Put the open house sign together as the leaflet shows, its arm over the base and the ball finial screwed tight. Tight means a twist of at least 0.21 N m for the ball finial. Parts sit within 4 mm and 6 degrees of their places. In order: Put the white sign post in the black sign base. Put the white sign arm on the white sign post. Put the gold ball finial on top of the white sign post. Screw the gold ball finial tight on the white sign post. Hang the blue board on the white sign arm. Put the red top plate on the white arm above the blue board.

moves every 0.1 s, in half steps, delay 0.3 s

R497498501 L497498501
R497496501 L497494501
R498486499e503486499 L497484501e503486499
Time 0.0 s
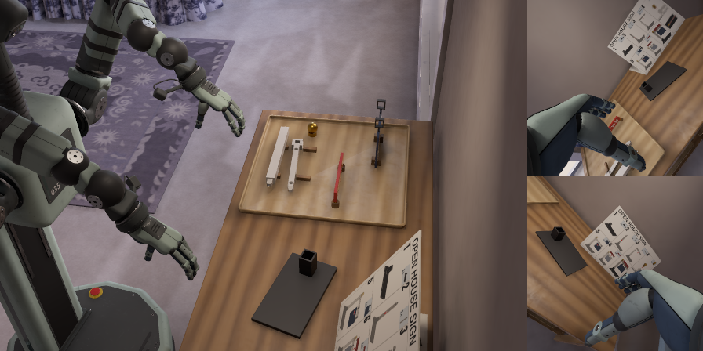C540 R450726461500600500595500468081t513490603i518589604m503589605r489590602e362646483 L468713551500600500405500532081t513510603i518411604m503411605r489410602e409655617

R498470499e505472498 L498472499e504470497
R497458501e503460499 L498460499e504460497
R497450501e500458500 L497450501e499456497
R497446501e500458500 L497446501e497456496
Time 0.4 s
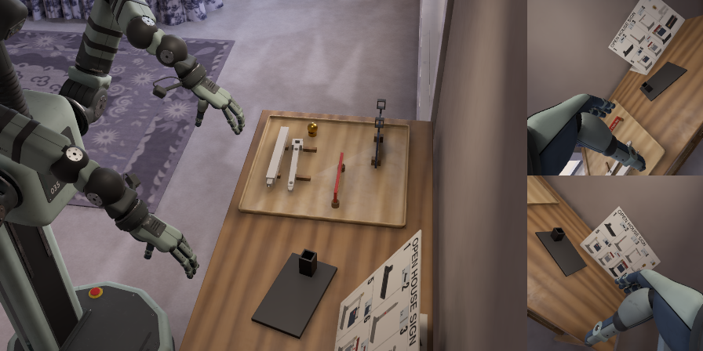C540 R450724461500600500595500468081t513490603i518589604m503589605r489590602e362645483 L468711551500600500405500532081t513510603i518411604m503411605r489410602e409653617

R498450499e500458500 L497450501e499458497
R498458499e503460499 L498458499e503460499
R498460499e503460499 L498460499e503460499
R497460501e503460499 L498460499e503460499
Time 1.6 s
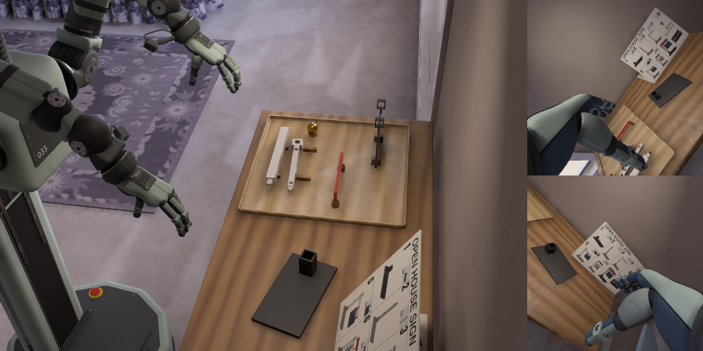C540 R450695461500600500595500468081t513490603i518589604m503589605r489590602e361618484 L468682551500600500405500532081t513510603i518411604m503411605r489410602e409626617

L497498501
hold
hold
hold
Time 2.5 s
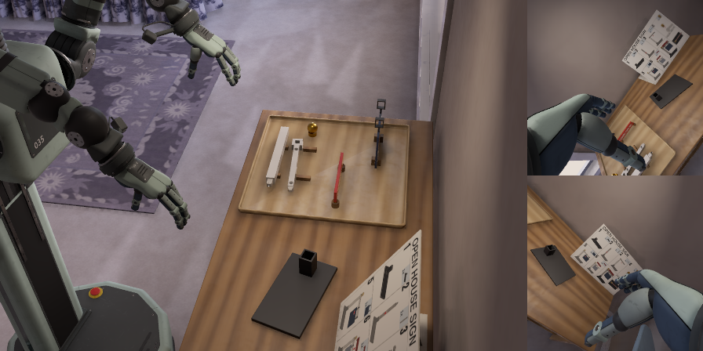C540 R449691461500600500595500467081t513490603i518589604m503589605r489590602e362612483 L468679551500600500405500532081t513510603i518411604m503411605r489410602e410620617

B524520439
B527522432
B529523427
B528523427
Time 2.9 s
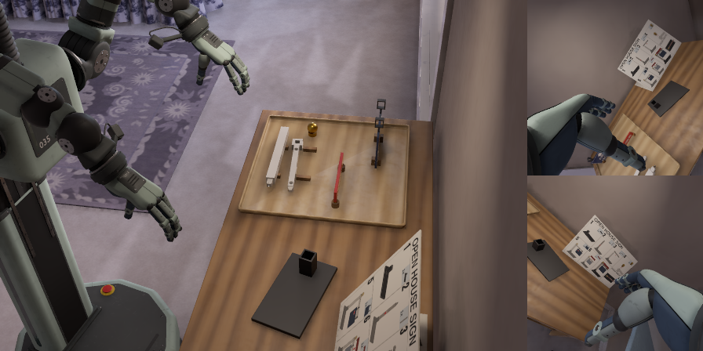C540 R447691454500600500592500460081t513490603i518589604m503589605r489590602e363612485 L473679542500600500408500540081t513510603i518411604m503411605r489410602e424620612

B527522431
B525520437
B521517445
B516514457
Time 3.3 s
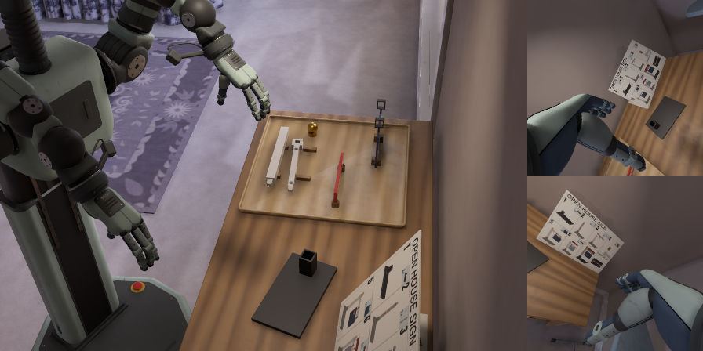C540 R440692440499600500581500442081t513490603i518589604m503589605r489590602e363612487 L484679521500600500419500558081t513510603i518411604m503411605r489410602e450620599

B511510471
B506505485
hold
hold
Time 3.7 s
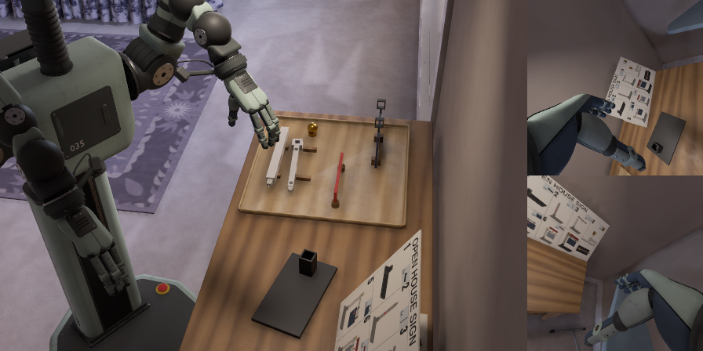C540 R431692428499600500568500427081t513490603i518589604m503589605r489590602e364612489 L490679499500600500432500573081t513510603i518411604m503411605r489410602e468620585

hold
hold
hold
hold
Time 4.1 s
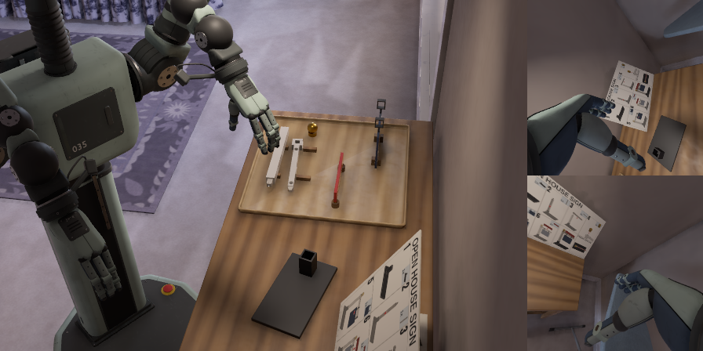C540 R429691426500600500566500425081t513490603i518589604m503589605r489590602e364612489 L489679496500600500433500575081t513510603i518411604m503411605r489410602e471620582

Lr500503501
Li501500500m501500500r500520500
Li502500500r501549484
Lm502500500r502552463
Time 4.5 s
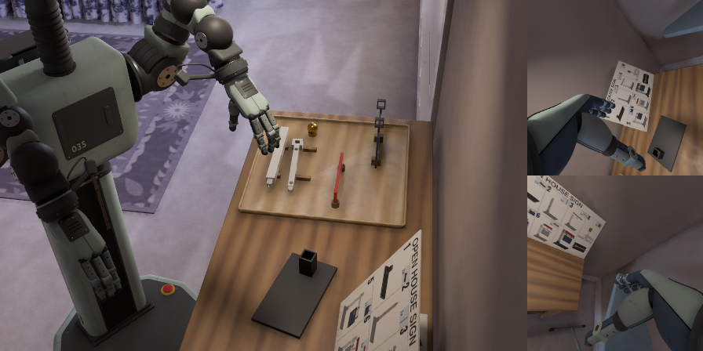C540 R429692426499600500566500425081t513490603i518589604m503589605r489590602e364612489 L490679496500600500433500575081t513510603i518411604m503411605r489410602e471620582

Lr502535457
hold
hold
Lr500500495
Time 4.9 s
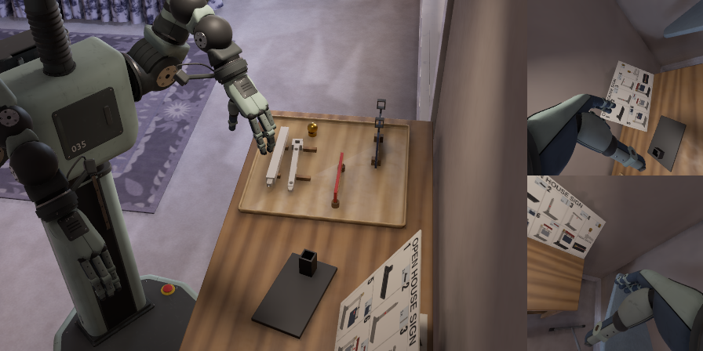C540 R429691426499600500566500425081t513490603i518589604m503589605r489590602e364612489 L489679496500600500433500575081t513510603i519411604m504411605r490456589e471620582

Lr500499496
Rr500497501
Ri501500500m501500500r500480499
Ri502500500r501451484
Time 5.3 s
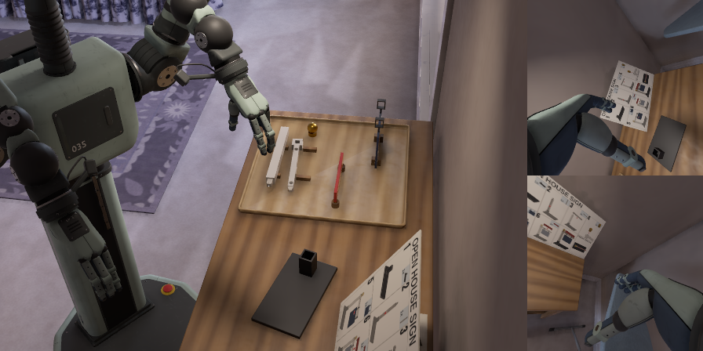C540 R429691426499600500566500425081t513490603i518589604m503589605r489590602e364612489 L489679496500600500433500575081t513511603i520411604m505411605r491467559e471620582

Rm502500500r502449462
Rr502466457
hold
hold
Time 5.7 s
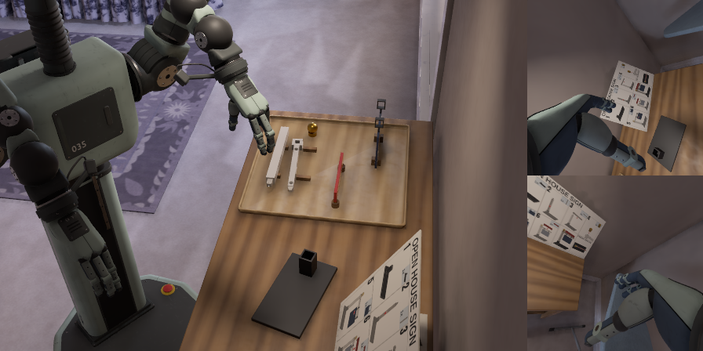C540 R429691426499600500566500425081t513490603i519589604m504589605r489568601e364612489 L489679496500600500433500575081t513511603i520411604m505411605r491466556e471620582

Rr500500495
R498500504r500500497 Lt500498501i500505501m500502500
R501502507498496499500 L497500505498502504500t500494501i500509501m500506500
R507506514498492499500 L498502508497504507500t500491501i500511501m500509500e525518512
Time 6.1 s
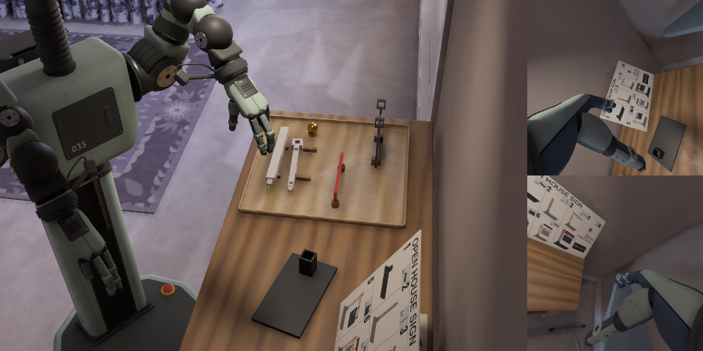C540 R429691426499600500566500425081t513489603i520589604m505589605r491534559e364612489 L489679496500600500433500575081t513511603i520411604m505411605r491466556e471620582

R512512526498484499500 L499506515497508512500t500490501i500511500m500511500e543532520
R518520537496478500500 L501512521496512518500t500489500i500510500m500511500e553544527
R522526548494470499500 L503516526493514523500t500489500i500511500m500511500e559556539
R525530556492466498500 L503520530491516529500t500489500i500506500m500511500e560568546
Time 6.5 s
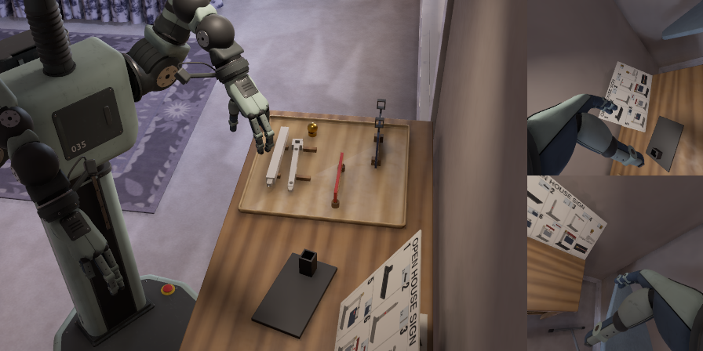C540 R430692428500600499569499427081t513489603i520589604m505589605r491534556e364612489 L489679496498600499435499576075t513505604i520420605m505416605r491466556e473622584

R527532559492464498500 L503524537488516530500t500495500i500504500m500505500e553574552
R530536563492462498500 L503530541488514530500t500496500i500504500m500505500e544578556
R530538563492462498500 L505540546487508532500t500496500m500504500
R529536560492462498500 L504552553486502531500
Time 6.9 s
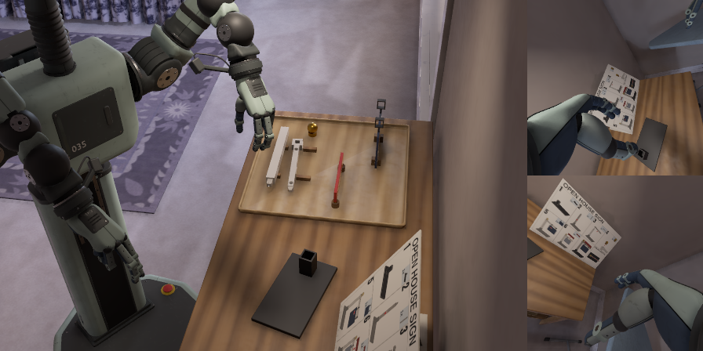C540 R435698437501600495582496443081t513489603i520589604m505589605r491534556e365612489 L489682501480598495443493582050t513493605i520432606m505429605r491466556e485634592

R528534562492462498500 L504562562483496527500t500494499i500503499m500503499e521622576
R526532561492462498500 L505570569484490525500t500501500i501500500m500501500
R527534559494462499500 L504572575485486522500t500499500i500499500
R528536557494462499500 L503570579487482518500t500501500
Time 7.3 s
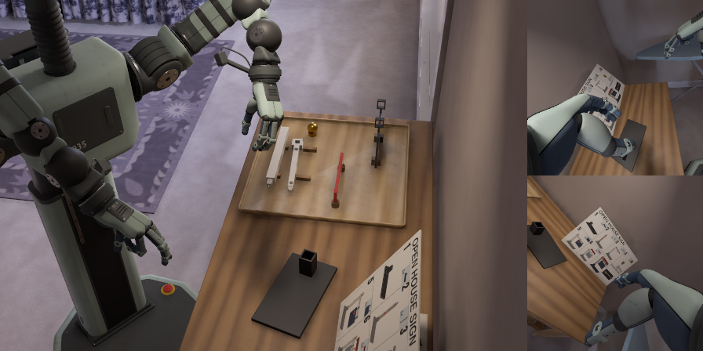C540 R442706450504599489595493469081t513489603i520589604m505589605r491534556e369613488 L490691511458590487451489586040t513488605i520435606m505435605r491466556e493652606

R528534557493462497500 L502566580492476512500e450630563
R527534559493462497500 L502566585496474509500e432612559
R526534561492462498500 L505566588500472504500e416588560
R526532561492462498500 L506564587502472501500e409558557
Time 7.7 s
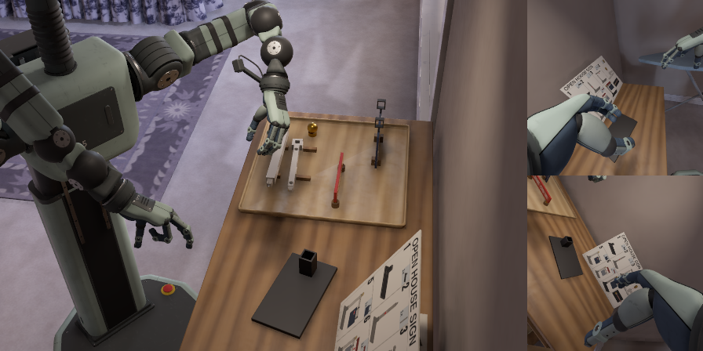C540 R449713463508599485600492497081t513489603i520589604m505589605r491534556e376616486 L491706526446580472444491582038t513486604i520435605m505436605r491466556e490683623

R526532561492462498500 L507562589506472496500e403530556
R527532559494464499500 L506558591511474494500e398504556
R527534559494462499500 L505556593514474493500e399484550
R526534557492462498500e538532485 L506552591516474490500e403476541
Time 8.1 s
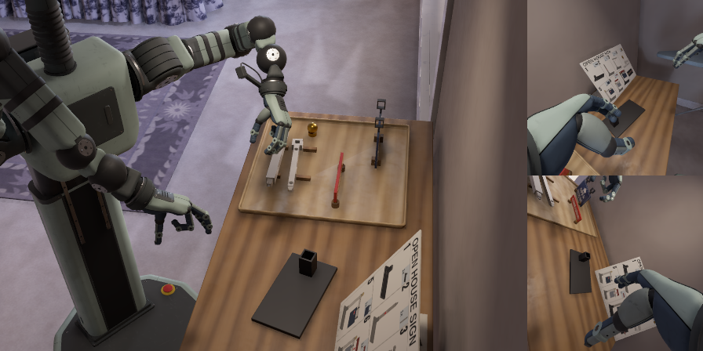C540 R455721476514597482596491526081t513489603i520589604m505589605r491534556e384620485 L493721544450577460429490569038t513486604i520435605m505436605r491466556e473703636

R526534558493462497500e536534479 L507552589517476488500e410488526
R526534558493462497500e539536487 L506554587519478487500
R527536559492462498500e540540486 L505556588522478486500
R527532555494466499500e534542479 L504552586522482486500
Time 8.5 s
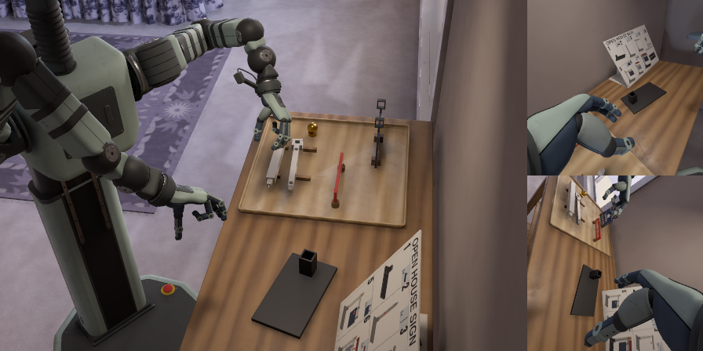C540 R462728489520596481585493553081t513489603i520589604m505589605r491534556e393626483 L495733564462583459416488552038t513486604i520435605m505436605r491466556e451701647

R522524543494472499500e527538480 L501542569521486488500e447490504
R515518534496478498500e520530485 L500530551519490489500e462430515
R512516530496480498500e519528489 L499524544516492490500e478382518
R512516530496480498500e519530491 L501530554519492489500e491368509
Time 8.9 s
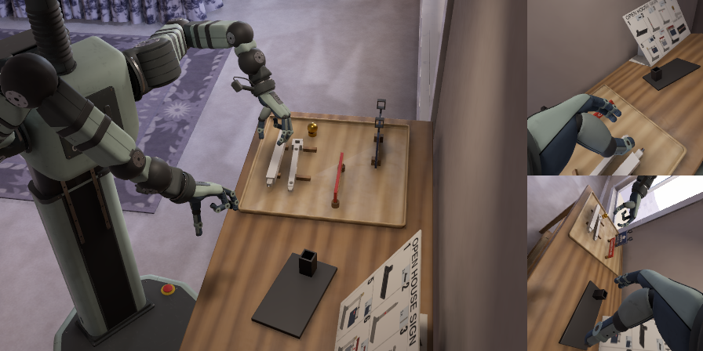C540 R469736502526595483567496574081t513489603i520589604m505589605r491534556e401634480 L498746584477592467408490537038t513486604i520435605m505436605r491466556e434703649

R513518533496480500500e521532492 L504544571525490485500e500390500
R512516530496482500500e519530493 L505554580526488483500e504430495
R508512521496486498500e512524493 L502558572525488485500e512464497
R501506512e507514494 L500554555519490487500e521486499
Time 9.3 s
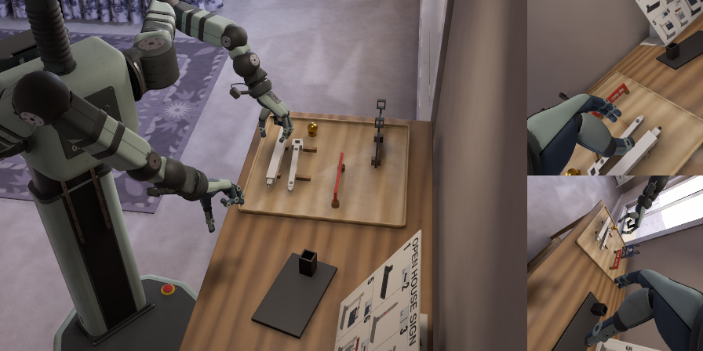C540 R472740509529594484554498584081t513489603i520589604m505589605r491534556e405641477 L498753595486597479405493529038t513486604i520435605m505436605r491466556e428682651

R498500504500498500500 L498546537513494491500e524498500
L499534522510496494500e524504500
L498522508e520504500
L498510499e513504500
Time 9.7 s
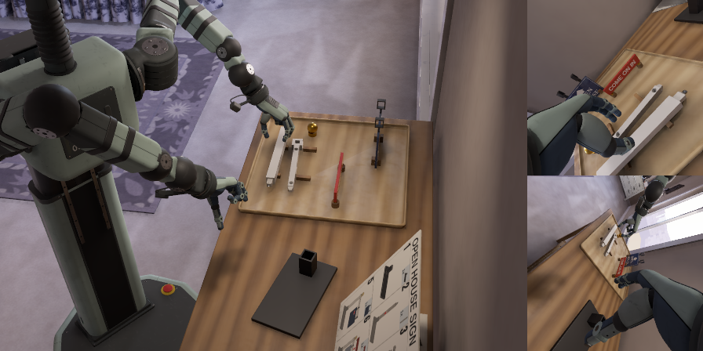C540 R475743514531594485545500589081t513489603i520589604m505589605r491534556e408645475 L500765611497600496402498521038t513486604i520435605m505436605r491466556e431672650

L498502499e509498500
Le504498500
hold
hold
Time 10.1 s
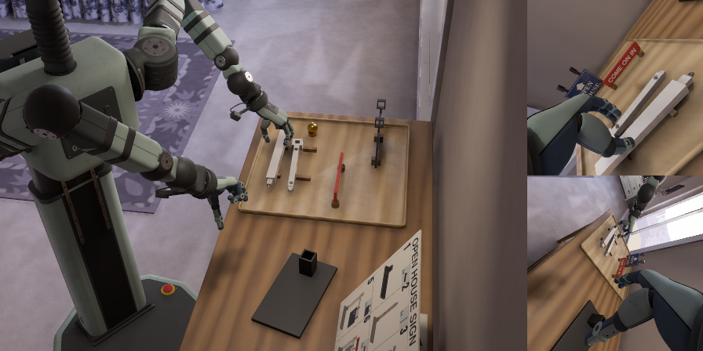C540 R475743513531594485545500589081t513489603i520589604m505589605r491534556e408646475 L500771614500600500402500519038t513486604i520435605m505436605r491466556e435673651

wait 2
R496498500
hold
R496498500 L496496500
hold
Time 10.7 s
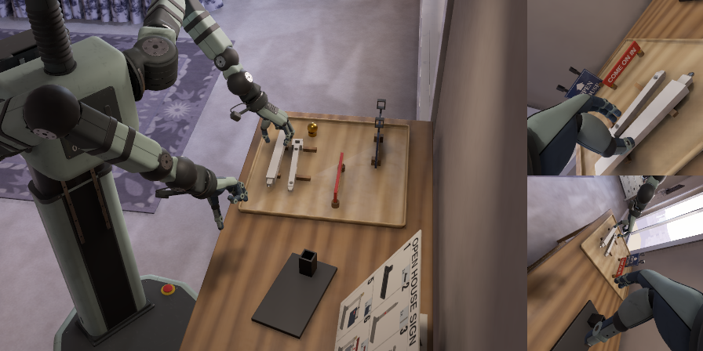C540 R475743513531594485545500589081t513489603i520589604m505589605r491534556e408646475 L500771614500600500402500519038t513486604i520435605m505436605r491466556e436672650

hold
L498506499
L500514500e518506500
L501526498e534506498
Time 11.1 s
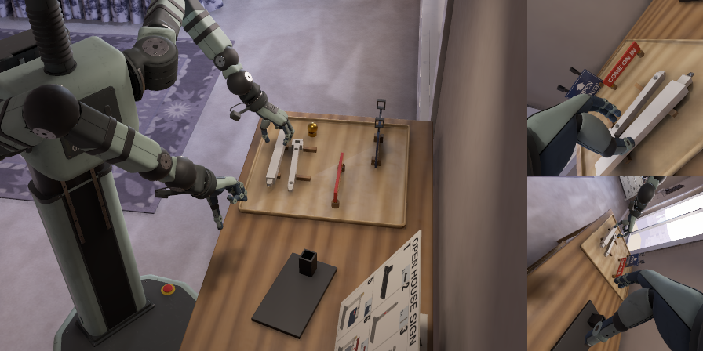C540 R474743513531594485545500589081t513489603i520589604m505589605r491534556e408645475 L500771614500600500402500519038t513486604i520435605m505436605r491466556e435672650

L499536497e543508498
L498538499e544514496
L497536501t500498500i500502500m500502500e532520497
L499526502t500495500i500505500m500505500e518518500
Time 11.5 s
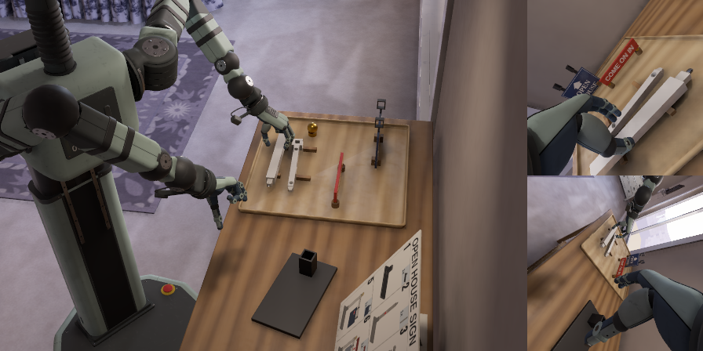C540 R474743513531594485545500589081t513489603i520589604m505589605r491534556e408645475 L500774614500600500402500519038t513486604i520435605m505436605r491466556e439673650

L497516501m500505500
Lt500496500i500505500m500505500
L498500499t500496500i500505500m500505500
Li500505500m500505500
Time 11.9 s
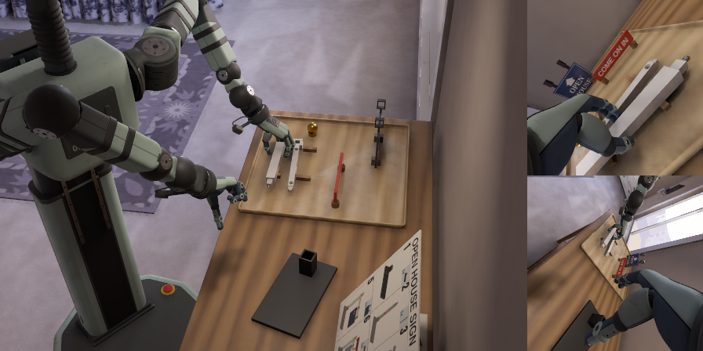C540 R475743513531594485545500589081t513489603i520589604m505589605r491534556e408645475 L501782614500600500402500519033t513484604i520438605m505439605r491466556e446677650

Lt500497500i500505500m500505500
Lt500496500i500505500m500505500
Lt500501500i500505500m500500499
Lt500494499i500503499m500503499
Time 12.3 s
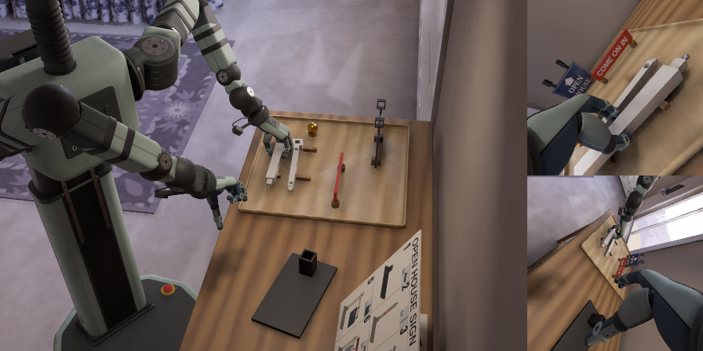C540 R474743513531594485545500589081t513489603i520589604m505589605r491534556e408645475 L501783614500600500402500519023t513480604i520444605m505444605r491466556e446678650

Lt501486496i499506498m500506497r500500497
Lt502479494i499508497m499509497
Lm499509496
Lt502480494i499510497m499510496r500500498
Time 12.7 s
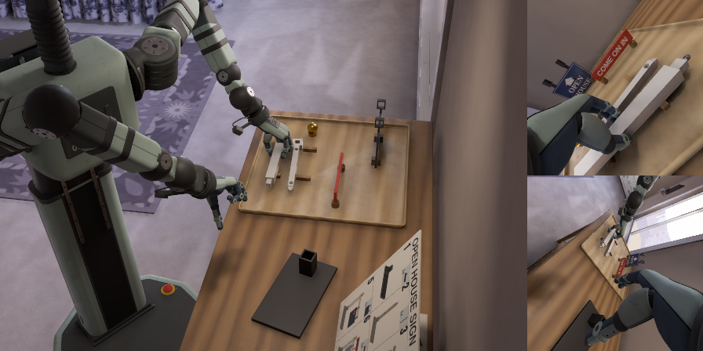C540 R474743513531594485545500589081t513489603i520589604m505589605r491534556e408645475 L501782614500600500402500519021t513480605i520446606m505446605r491466555e446677650

L498492499r500500498
L500484500r500500498
L498472499r500500498
L496460498
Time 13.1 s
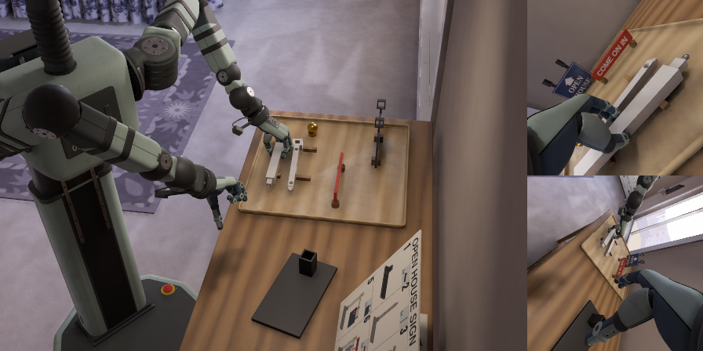C540 R474743513531594485545500589081t513489603i520589604m505589605r491534556e408645475 L501783614500600500402500519019t513478604i520446605m505446605r491466552e446677650

L497448496498502499500r500499498
L500440491496502500500
L501442478490500502500
L505450465484502506500t501480494r500499498
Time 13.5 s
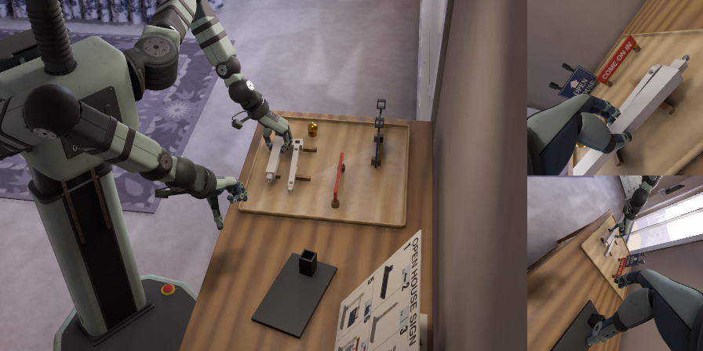C540 R475743513531594485545500589081t513489603i520589604m505589605r491534556e408645475 L501776613500600500402500519019t513478604i520447605m505447605r491466550e444673650

L509458447476504509500
L514462433471504511500
L513468425468504511500
L513472420466506511500
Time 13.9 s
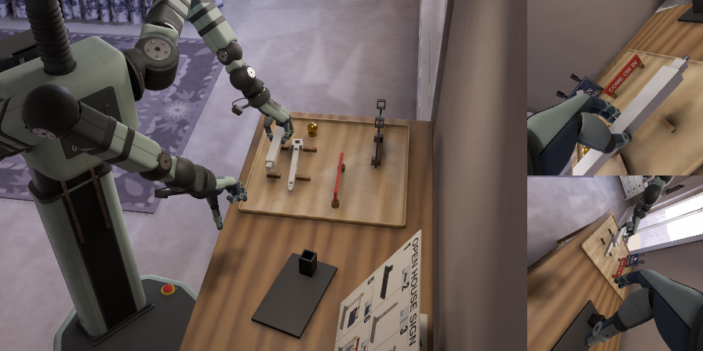C540 R474743513531594485545500589081t513489603i520589604m505589605r491534556e408645475 L502764607497600491402499521019t513478604i520447605m505447605r491465548e442664648

L514470418464506510500
L514470418464504512500
L512472417464504512500
L512474419465504512500
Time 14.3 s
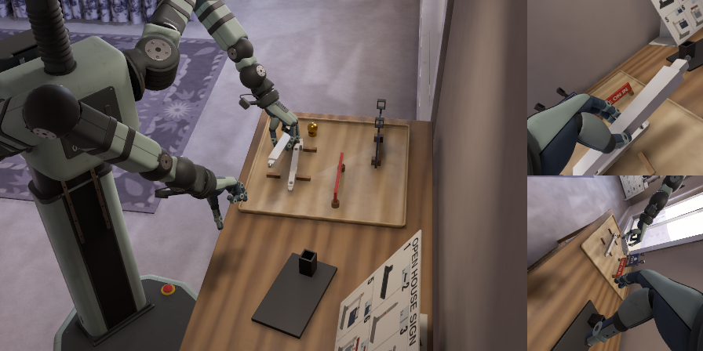C540 R475743513531594485545500589081t513489603i520589604m505589605r491534556e408645475 L505758590488594468403496525019t513478604i520447605m505447605r491464547e447664647

L512474417466506511500
L513474416464506510500
L515474416464504512500
L513474420465504512500
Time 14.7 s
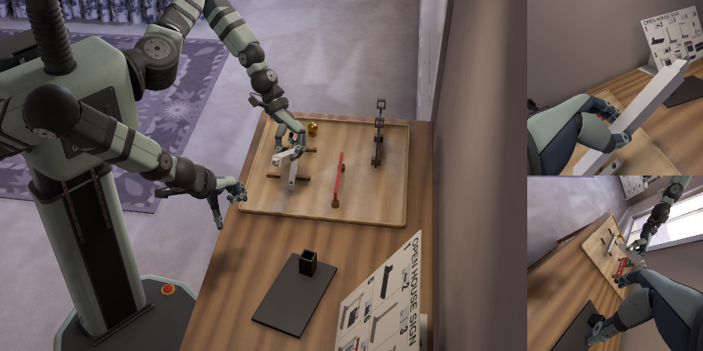C540 R475743513531594485545500589081t513489603i520589604m505589605r491534556e408645475 L508752571478580445405494529019t513478604i520447605m505447605r491464547e454669647

L513474420464504510500
L514474418464504510500
L513472416464506512500
L513474416465506512500
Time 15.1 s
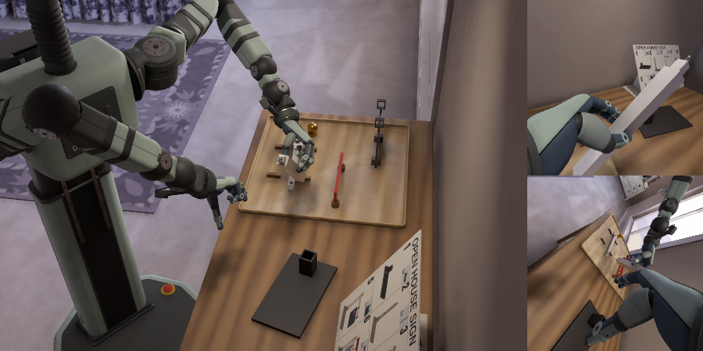C540 R475743513531594485545500589081t513489603i520589604m505589605r491534556e408645475 L511747555470564429406494534019t513478604i520447605m505447605r491464547e464677644

L511476415465504512500
L511478415464504512500
L511480417464504510500
L512482419469504510500
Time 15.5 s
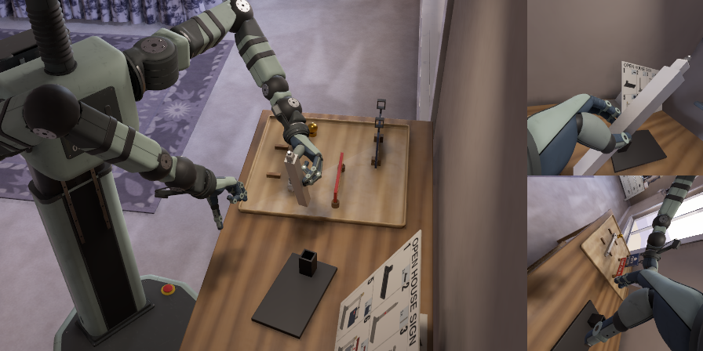C540 R475743513531594485545500589081t513489603i520589604m505589605r491534556e408645475 L514740536462540416408496539019t512478604i520447605m505447605r491464547e476684637

L509488429472502509500t503480494
L506498445477502507500
L504508464484502506500
L501514478489500504500
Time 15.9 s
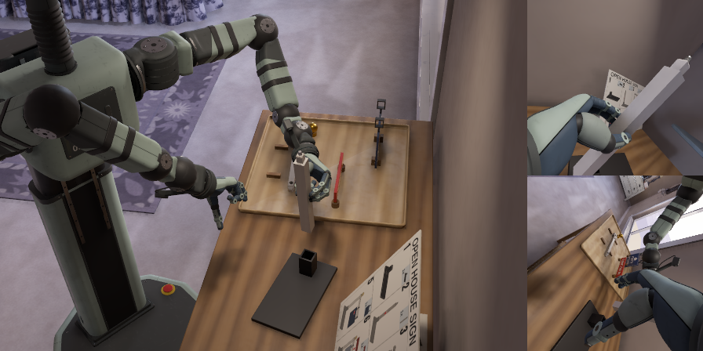C540 R475743513531594485545500589081t513489603i520589604m505589605r491534556e408645475 L517735515457511411410499544019t512478604i520447605m505447605r491464547e492689620

L498514490
L496510498
hold
L497500501
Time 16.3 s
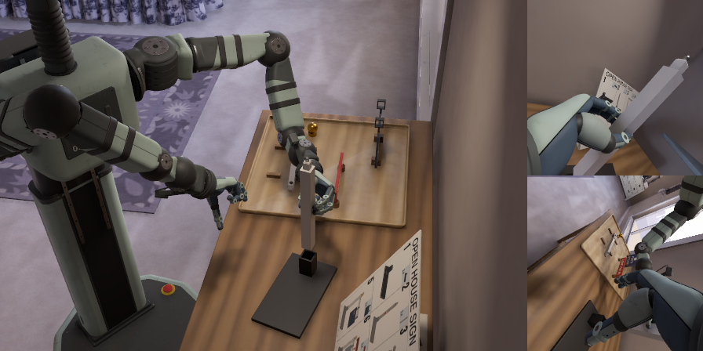C540 R475743513531594485545500589081t513489603i520589604m505589605r491534556e408645475 L518737508455500410410500545019t513478604i520447605m505447605r491464547e499693607

hold
hold
hold
L496500500
L496502500
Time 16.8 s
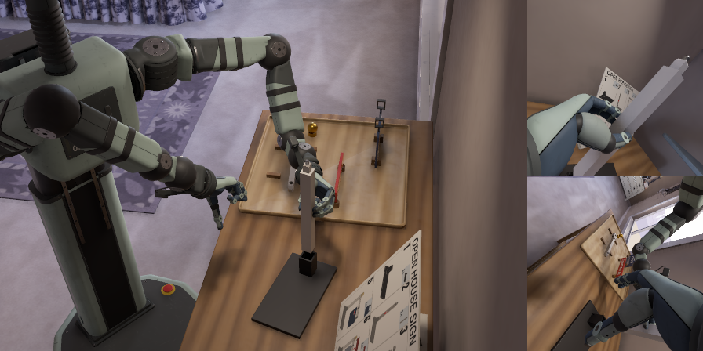C540 R475743513531594485545500589081t513489603i520589604m505589605r491534556e408645475 L518739508456500410410500544019t513478604i520447605m505447605r491464547e500695605

L498506499500502500500
L498508499
L496510498497502501500
L496510498m500509497
L498508499
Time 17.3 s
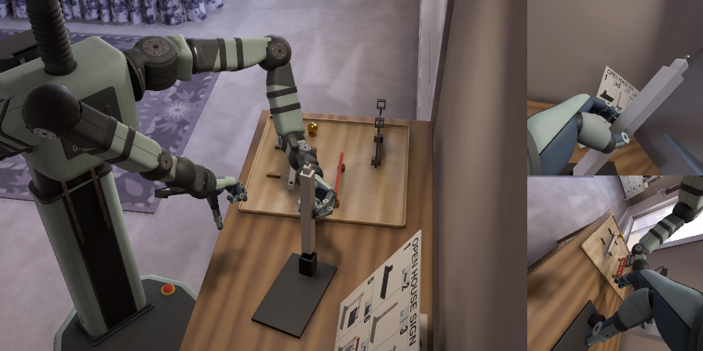C540 R474743513531594485545500589081t513489603i520589604m505589605r491534556e408645475 L518740508455500411411500545019t513478604i520447605m505447605r491464547e500695605

L498506499i498511496
L496508498
L496510498e499512497
L497512501
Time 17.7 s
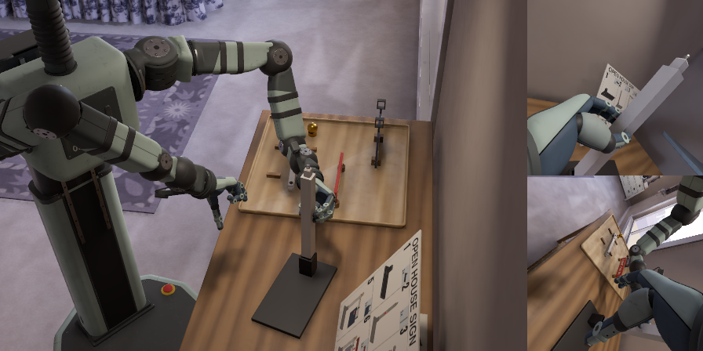C540 R475743513531594485545500589081t513489603i520589604m505589605r491534556e408645475 L519742508454499411411500546019t513478604i520447605m505447605r491464547e500697602

L497496501
hold
hold
hold
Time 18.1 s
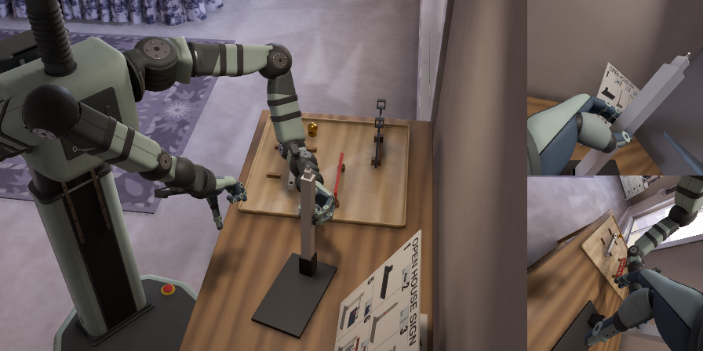C540 R474743514531594485545500589081t513489603i520589604m505589605r491534556e408645475 L518744508455498411411501545019t515478605i520447605m505447605r491464547e500699602

hold
Lt500480493i498510497m500509496
hold
L497494501
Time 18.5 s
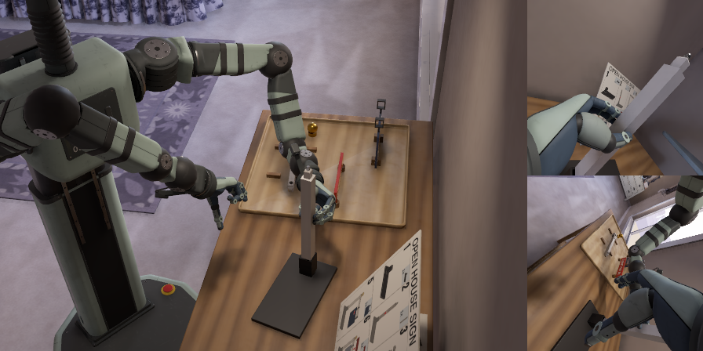C540 R475743513531594485545500589081t513489603i520589604m505589605r491534556e408645475 L519743508455499411411500545019t514478604i520447605m505447605r491464547e500699602

L497492501
L497490501
L497490501
L497492501
